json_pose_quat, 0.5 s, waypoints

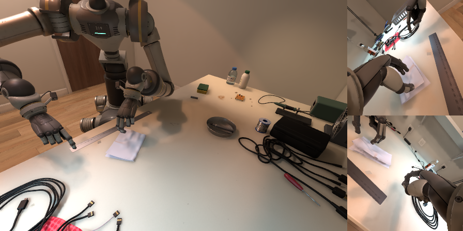R 682 -58 798, 8 11 -99, 62 77 14, 0, tips 27 66 80, 24 92 102, 5 34 54, -8 32 49, -18 31 46. L 590 134 796, 2 0 -100, -95 32 -2, 33, tips 13 -17 105, 20 -62 105, 5 -62 106, -8 -34 55, -18 -33 50. Camera 1106 242 1202, -82 13 -56, 10 99 7
{"right": {"position": [0.682, -0.058, 0.798], "rotation": [0.021, 0.333, 0.940, 0.067], "gripper": 0.000, "thumb": [0.027, 0.066, 0.080], "index": [0.024, 0.092, 0.102], "middle": [0.005, 0.034, 0.054], "ring": [-0.008, 0.032, 0.049], "little": [-0.018, 0.031, 0.046]}, "left": {"position": [0.590, 0.134, 0.796], "rotation": [0.007, -0.583, 0.813, -0.005], "gripper": 0.033, "thumb": [0.013, -0.017, 0.105], "index": [0.020, -0.062, 0.105], "middle": [0.005, -0.062, 0.106], "ring": [-0.008, -0.034, 0.055], "little": [-0.018, -0.033, 0.050]}}

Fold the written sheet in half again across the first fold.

{"right": {"position": [0.664, -0.039, 0.798], "thumb": [0.028, 0.066, 0.080], "middle": [0.004, 0.034, 0.054]}, "left": {"position": [0.587, 0.151, 0.796], "rotation": [-0.005, -0.586, 0.810, 0.010], "gripper": 0.026, "thumb": [0.013, -0.021, 0.104], "index": [0.020, -0.060, 0.104], "middle": [0.005, -0.060, 0.105], "ring": [-0.008, -0.034, 0.056], "little": [-0.017, -0.033, 0.050]}}
